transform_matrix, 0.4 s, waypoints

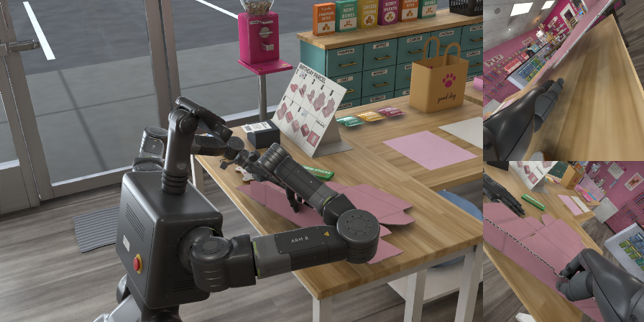R 447 -10 910, 0 0 -100, 97 25 0, 0, tips 15 38 124, 20 50 126, 4 51 123, -12 50 121, -28 49 109. L 566 366 724, 15 -26 -95, -46 83 -30, 29, tips 56 -104 74, 27 -143 96, 4 -153 102, -17 -142 102, -39 -120 88. Base. Camera -290 -1135 1738, 40 80 -45, 88 -47 -5
right matrix: -0.246 0.969 -0.001 0.447 0.969 0.246 0.001 -0.010 0.002 0.000 -1.000 0.910; gripper: 0.000; thumb: 0.015 0.038 0.124; index: 0.020 0.050 0.126; middle: 0.004 0.051 0.123; ring: -0.012 0.050 0.121; little: -0.028 0.049 0.109
left matrix: -0.873 -0.464 0.151 0.566 -0.488 0.833 -0.261 0.366 -0.004 -0.302 -0.953 0.724; gripper: 0.029; thumb: 0.056 -0.104 0.074; index: 0.027 -0.143 0.096; middle: 0.004 -0.153 0.102; ring: -0.017 -0.142 0.102; little: -0.039 -0.120 0.088
base: 0.000 0.000 0.000

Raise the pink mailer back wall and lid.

right matrix: -0.244 0.970 0.001 0.454 0.970 0.244 0.002 -0.008 0.001 0.001 -1.000 0.938; gripper: 0.001; thumb: 0.018 0.070 0.108; index: 0.019 0.030 0.117; middle: 0.004 0.046 0.121; ring: -0.012 0.047 0.120; little: -0.028 0.048 0.109
left matrix: -0.873 -0.464 0.150 0.566 -0.488 0.833 -0.261 0.366 -0.004 -0.301 -0.954 0.723; gripper: 0.030; ring: -0.017 -0.145 0.097; little: -0.040 -0.123 0.085
